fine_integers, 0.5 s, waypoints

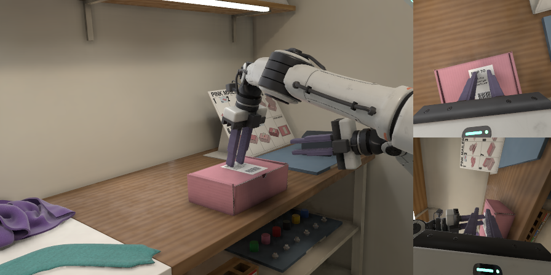R 504 -128 132, 98 6 -17, -17 -2 -99, 20. L 642 -21 95, 29 -3 -96, -11 -99 0, 30. Base. Camera -17 806 380, 67 -72 -20, -74 -67 -4
50424,-12835,13205,-13754,12731,-10907,2032,64185,-2061,9476,30876,-1648,4660,2976,0,0,0

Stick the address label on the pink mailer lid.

50464,-12808,13129,-13761,12760,-10904,1993,63189,-2158,8876,30865,-1835,4573,2979,38,1,0
